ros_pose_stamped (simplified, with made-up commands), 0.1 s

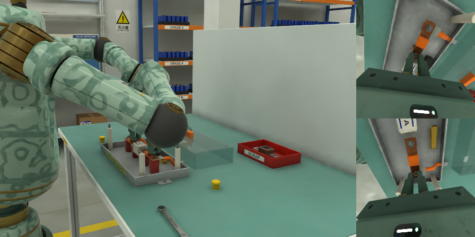R 407 -119 80, 0 0 -100, 100 8 0, 12. L 407 35 78, 0 0 -100, 98 19 0, 12. Base. Camera 25 -1007 392, 45 87 -22, 89 -46 0
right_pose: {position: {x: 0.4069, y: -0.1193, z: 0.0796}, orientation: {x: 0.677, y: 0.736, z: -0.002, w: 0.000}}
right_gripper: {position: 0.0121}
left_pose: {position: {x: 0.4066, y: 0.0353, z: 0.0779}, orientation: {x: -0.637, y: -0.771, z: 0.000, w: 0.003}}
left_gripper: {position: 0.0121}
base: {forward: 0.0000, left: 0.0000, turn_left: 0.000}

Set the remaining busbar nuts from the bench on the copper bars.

right_pose: {position: {x: 0.4064, y: -0.1191, z: 0.0741}, orientation: {x: 0.677, y: 0.736, z: -0.002, w: 0.001}}
right_gripper: {position: 0.0000}
left_pose: {position: {x: 0.4071, y: 0.0353, z: 0.0725}, orientation: {x: -0.637, y: -0.771, z: 0.000, w: 0.002}}
left_gripper: {position: 0.0000}
base: {forward: 0.0001, left: 0.0000, turn_left: 0.000}
